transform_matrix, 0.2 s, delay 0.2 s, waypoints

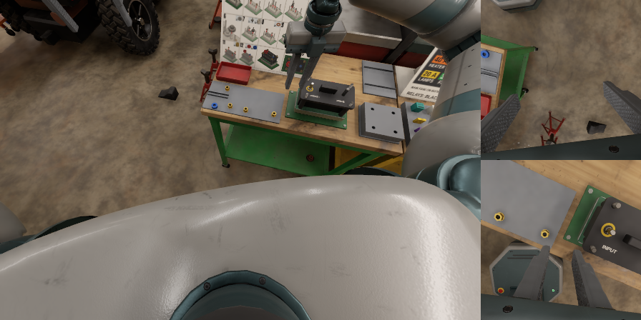R 492 -258 158, 0 0 -100, -15 -99 0, 35. L 657 268 294, 0 0 -100, 0 100 0, 128. Head -10 69. Camera 111 -10 557, 35 -6 -93, -17 -98 0
right matrix: 0.989 -0.146 -0.001 0.492 -0.146 -0.989 -0.002 -0.258 0.000 0.002 -1.000 0.158; gripper: 0.035
left matrix: -1.000 -0.001 -0.002 0.657 -0.001 1.000 0.002 0.268 0.002 0.002 -1.000 0.294; gripper: 0.128
head: -0.176 1.201

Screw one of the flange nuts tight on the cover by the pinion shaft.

right matrix: 0.979 0.205 -0.002 0.492 0.205 -0.979 -0.004 -0.240 -0.002 0.003 -1.000 0.135; gripper: 0.032
left matrix: -1.000 -0.001 -0.001 0.657 -0.001 1.000 0.001 0.267 0.001 0.001 -1.000 0.294
head: -0.186 1.192
